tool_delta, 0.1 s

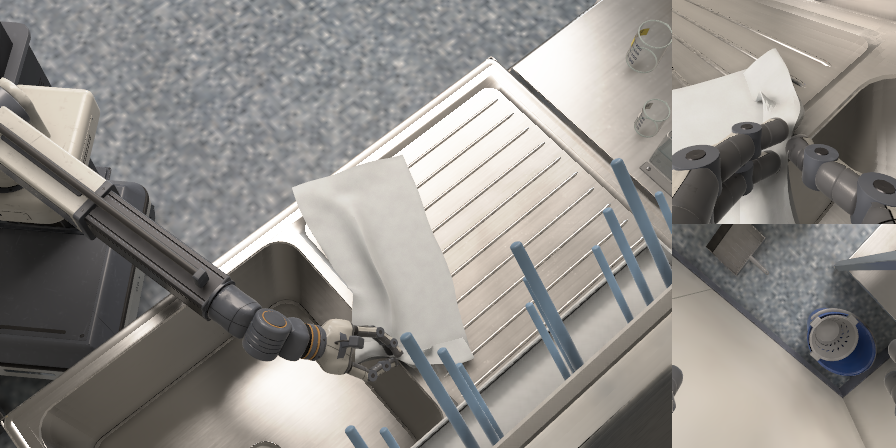R -846 1395 255, 0 100 0, 100 0 -9, 126, tips 0 -75 146, 12 74 147, -12 74 147. L 90 1479 417, 85 53 1, -10 18 -98, 0, tips 0 10 147, 12 -5 148, -12 -9 147. Camera 2418, 0 91 41, 100 0 0

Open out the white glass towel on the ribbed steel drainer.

R500500500500500500500 L491508490497498503500t500490496i500509496m500506498
